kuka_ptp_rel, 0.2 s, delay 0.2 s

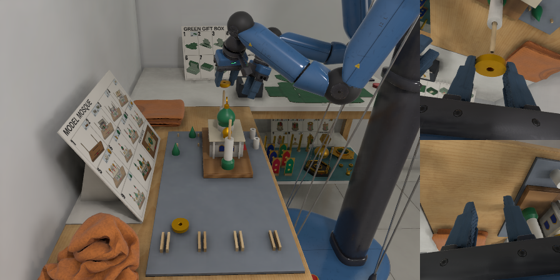R joints 9 -25 127 10 -85 -29, 348 -222 127, 32 12 -94, -34 94 0, 38. L joints -30 12 107 20 -98 -39, 459 -86 225, 12 -45 -88, 97 25 0, 40. Torso joints 785. Base. Camera 556 904 574, -4 -86 -51, -100 4 2

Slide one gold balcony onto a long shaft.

L: PTP_REL {A1 0.10, A2 -0.69, A3 -1.40, A4 0.01, A5 2.17, A6 -0.58}
L: GRIP(30.3)
